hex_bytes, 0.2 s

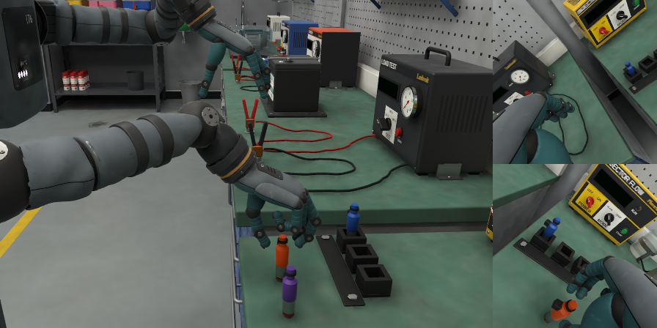R 58 348 589, 9 100 1, 99 -9 7, 35, tips 15 22 124, 24 72 125, 6 72 125, -10 40 66, -21 39 59. L -22 177 844, 0 100 0, -100 0 -7, 96, tips 15 12 123, 21 -106 124, 4 -106 125, -13 -107 122, -28 -104 102. Camera 426, 0 36 93, 100 -1 0

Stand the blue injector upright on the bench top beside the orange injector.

8518A269E800800800A288008008008008008008008008008008008008008008008028047FE800800800000800800800800800800800800800800800800800800800
